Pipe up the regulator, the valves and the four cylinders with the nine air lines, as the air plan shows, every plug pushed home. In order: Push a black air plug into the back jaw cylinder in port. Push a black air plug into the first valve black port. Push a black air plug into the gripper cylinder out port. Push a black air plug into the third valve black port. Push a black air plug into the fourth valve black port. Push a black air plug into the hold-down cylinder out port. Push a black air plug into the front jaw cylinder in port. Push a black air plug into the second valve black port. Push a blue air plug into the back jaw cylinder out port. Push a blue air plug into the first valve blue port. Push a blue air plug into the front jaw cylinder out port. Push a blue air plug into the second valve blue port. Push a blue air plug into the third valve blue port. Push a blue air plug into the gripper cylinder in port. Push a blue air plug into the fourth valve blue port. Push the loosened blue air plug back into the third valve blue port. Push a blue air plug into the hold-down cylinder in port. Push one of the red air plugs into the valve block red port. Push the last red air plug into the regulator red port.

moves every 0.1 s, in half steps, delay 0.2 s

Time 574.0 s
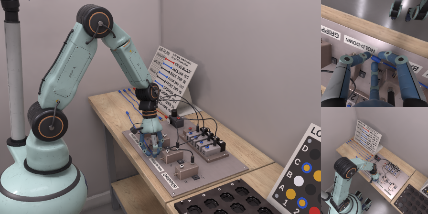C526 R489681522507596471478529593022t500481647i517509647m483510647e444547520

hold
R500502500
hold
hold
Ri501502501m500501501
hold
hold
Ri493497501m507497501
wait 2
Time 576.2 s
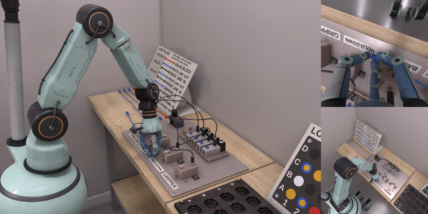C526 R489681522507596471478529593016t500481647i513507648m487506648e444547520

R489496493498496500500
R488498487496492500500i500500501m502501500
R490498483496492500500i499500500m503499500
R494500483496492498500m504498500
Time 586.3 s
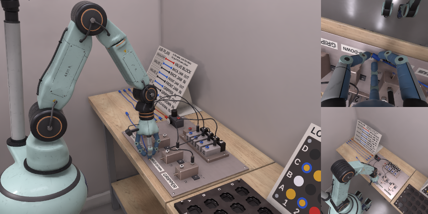C526 R485679520503599484484516597022t500481647i517509647m483509647e440543515

R500504500500500502500
R500504500
R500504500
R498504500
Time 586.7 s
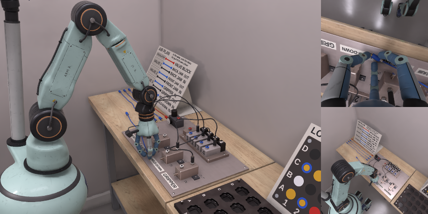C526 R485680520502599485483515597022t500481647i517509647m483509647e441543515

R498504500
R500504500
hold
hold
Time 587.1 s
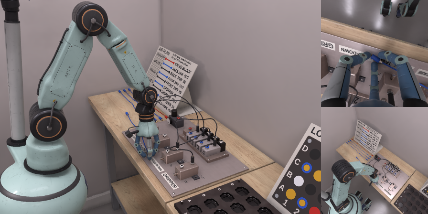C526 R485681520502599485483515597022t500481647i517509647m483509647e441544515

hold
hold
hold
hold
hold
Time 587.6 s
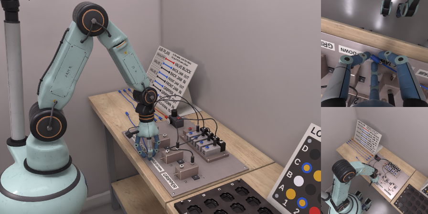C526 R485681520502599485483515597022t500481647i517509647m483509647e442544515

R500502500496500498500
R500502500492500499500
R500502502494500499500
Rm500501500
Ri500501500
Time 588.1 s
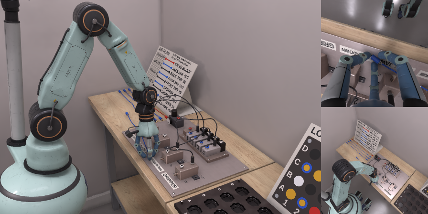C526 R485681520503598482483519597021t500481647i517509647m484509647e442544516

Ri500502500m500503500
Ri500503500
hold
Rm499502500
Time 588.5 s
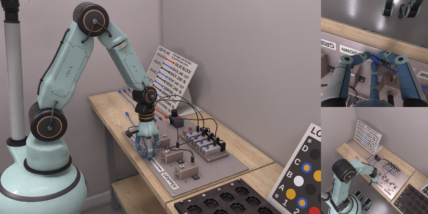C526 R485681520503598482483519597022t500481647i516510646m484510646e442544516

Ri501502501m498501501
Ri493496501m506495501
Ri494495501
Rm505495500
Ri499499501m501500501
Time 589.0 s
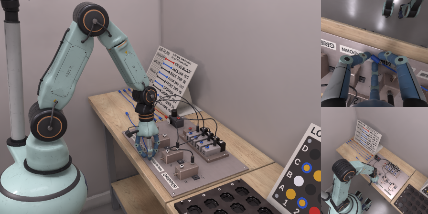C526 R485681520503598482483519597017t500481647i513508647m487508647e442544516

Ri500502501m500502501
Ri501502501
Ri502502501
hold
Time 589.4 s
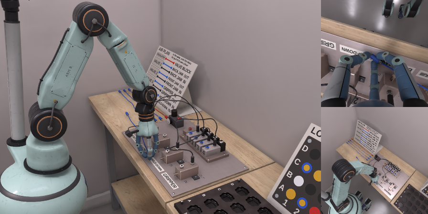C526 R485681520503598482483519597016t500481647i512507648m487507648e442544516

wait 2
R500500498
R500496498
R500492498
R500488498i499500500m501500500
R500484496
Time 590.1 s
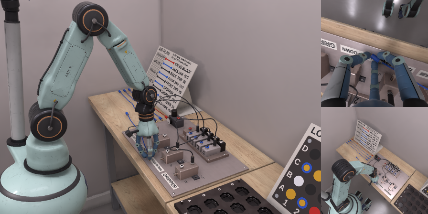C526 R485680519503598482483519597018t500481647i514509649m487509649e441544516

R500482496
R502482498i499499500
R502482498i497498500m502498500
Rm503497500
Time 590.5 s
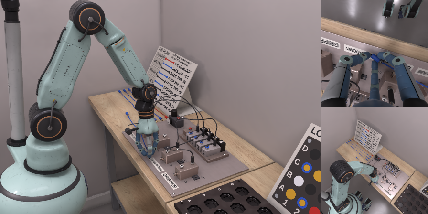C526 R485676519503598482483519597018t500481647i514509649m487509649e438542514

R502496498i496497500m504497500
Ri496498500
R500500500
Ri495499499m503500499
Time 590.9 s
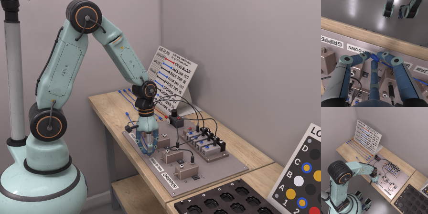C526 R485675518503598482483519597016t500481647i513507650m487506650e437541514

hold
hold
R502500496496498498500
R503498490492494499500
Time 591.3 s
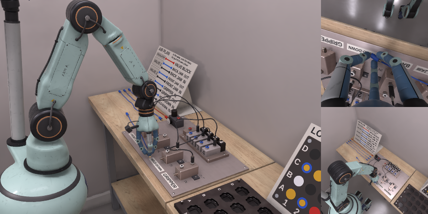C526 R485675518503598482483519597016t500481647i512506651m487507650e437541514

R502498486486492498500
R504498481481490496500
R504500483479488496500
R504500485479488494500
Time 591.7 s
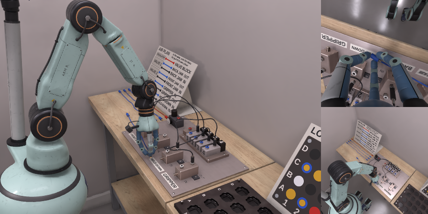C526 R486674515506596473478528594016t500481647i512506651m487507650e437542515

R505500487479488494500
R503502490481490494500
R503504488481490494500
R503504490481488492500
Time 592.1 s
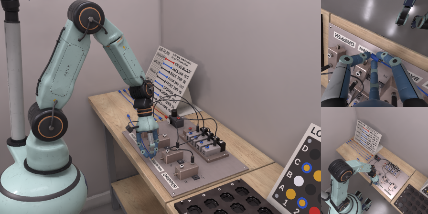C526 R487674512512591461472541587016t500481647i512506651m487507650e439543518

R503506490481488492500
R501508494481488492500
R500510496481490492500
R498510498481490492500
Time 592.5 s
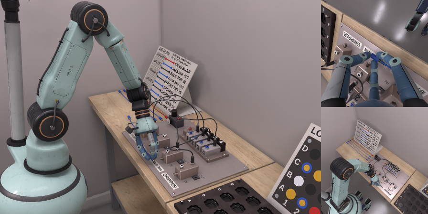C526 R488675510522583449467555577016t500481647i512507651m487507650e441545522

R500512500481490492500
R500516502481492490500
R498514502485492492500
R498510502489494495500
